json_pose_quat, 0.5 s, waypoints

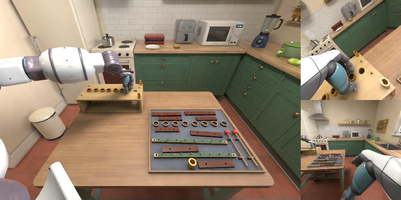R 401 -551 1152, -7 55 -83, 92 36 15, 119, tips 21 -13 152, 30 130 154, 6 130 155. L 633 607 939, 1 0 -100, -85 -53 -1, 38, tips 22 -28 153, 34 -86 155, 8 -86 154. Base. Head 40 38. Camera 212 56 1370, 60 51 -61, 65 -76 0
{"right": {"position": [0.401, -0.551, 1.152], "rotation": [0.190, -0.524, -0.801, -0.220], "gripper": 0.119, "thumb": [0.021, -0.013, 0.152], "index": [0.030, 0.130, 0.154], "middle": [0.006, 0.130, 0.155]}, "left": {"position": [0.633, 0.607, 0.939], "rotation": [0.004, -0.875, 0.484, -0.006], "gripper": 0.038, "thumb": [0.022, -0.028, 0.153], "index": [0.034, -0.086, 0.155], "middle": [0.008, -0.086, 0.154]}, "base": [0.000, 0.000, 0.000], "head": [0.705, 0.662]}

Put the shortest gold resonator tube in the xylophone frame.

{"right": {"position": [0.401, -0.552, 1.152], "rotation": [0.189, -0.527, -0.799, -0.220]}, "left": {"position": [0.622, 0.558, 0.989], "gripper": 0.037, "thumb": [0.022, -0.030, 0.153], "middle": [0.009, -0.087, 0.154]}}
